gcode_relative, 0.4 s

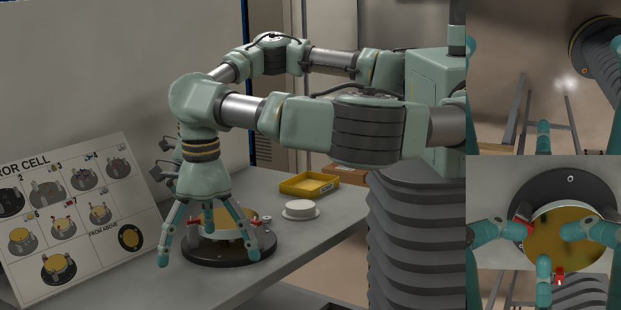R 578 -196 131, 0 0 -100, -93 -36 0, 38, tips 0 -27 133, 23 14 132, -23 14 133. L 536 285 213, 0 0 -100, 0 -100 0, 142, tips 0 82 147, 71 -41 147, -71 -41 147. Base. Camera 491 1294 647, 0 -96 -27, -100 2 -6

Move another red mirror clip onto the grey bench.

T1 G91 G1 X5.0 Y15.2 Z-11.8 A-0.1 B-0.3 C-1.7 S38.3
